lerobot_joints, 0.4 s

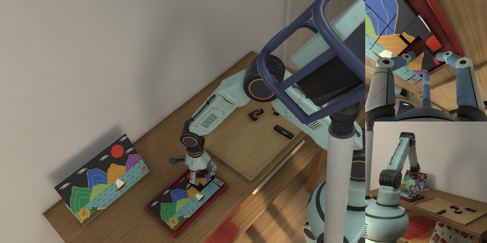R joints -29 36 101 -6 37 104, 422 247 40, -1 -1 -100, 34 -94 0, 49, tips 0 -33 147, 27 15 147, -28 16 147. Torso joints 278. Base. Camera -226 748 1221, 56 -40 -73, -69 -71 -13
{"j1.pos": -29.1, "j2.pos": 36.3, "j3.pos": 101.4, "j4.pos": -6.5, "j5.pos": 36.6, "j6.pos": 104.1, "grip.pos": 34, "thumb_x.pos": 0.0, "thumb_y.pos": -33.1, "thumb_z.pos": 146.7, "index_x.pos": 27.1, "index_y.pos": 15.3, "index_z.pos": 146.8, "middle_x.pos": -28.4, "middle_y.pos": 16.0, "middle_z.pos": 147.1, "t1.pos": 277.6, "forward.pos": 0.0, "left.pos": 0.0, "turn_left.pos": 0.0}

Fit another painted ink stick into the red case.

{"j1.pos": -29.1, "j2.pos": 37.1, "j3.pos": 101.9, "j4.pos": -6.7, "j5.pos": 35.3, "j6.pos": 104.3, "grip.pos": 24, "thumb_x.pos": 0.0, "thumb_y.pos": -28.8, "thumb_z.pos": 145.8, "index_x.pos": 24.3, "index_y.pos": 12.6, "index_z.pos": 145.8, "middle_x.pos": -25.0, "middle_y.pos": 12.6, "middle_z.pos": 146.1, "t1.pos": 277.6, "forward.pos": -0.1, "left.pos": -0.2, "turn_left.pos": 0.0}
